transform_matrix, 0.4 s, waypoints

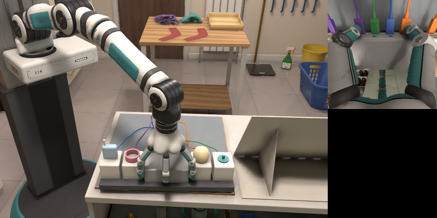R 787 50 921, -1 0 -100, 99 -13 -1, 116, tips 0 -82 146, 77 -25 147, 45 62 146, -23 32 147, -72 -24 147. Base. Camera 1299 -414 1560, -64 56 -53, 67 75 0
matrix: 0.131 0.991 -0.006 0.787 0.991 -0.131 0.004 0.050 0.004 -0.006 -1.000 0.921; gripper: 0.116; thumb: 0.000 -0.082 0.146; index: 0.077 -0.025 0.147; middle: 0.045 0.062 0.146; ring: -0.023 0.032 0.147; little: -0.072 -0.024 0.147
base: 0.000 0.000 0.000

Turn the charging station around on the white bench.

matrix: 0.130 0.991 -0.005 0.787 0.991 -0.130 0.002 0.050 0.001 -0.005 -1.000 0.921; gripper: 0.111; thumb: 0.000 -0.081 0.147; index: 0.076 -0.024 0.147; middle: 0.045 0.062 0.147; ring: -0.019 0.026 0.147; little: -0.073 -0.024 0.147
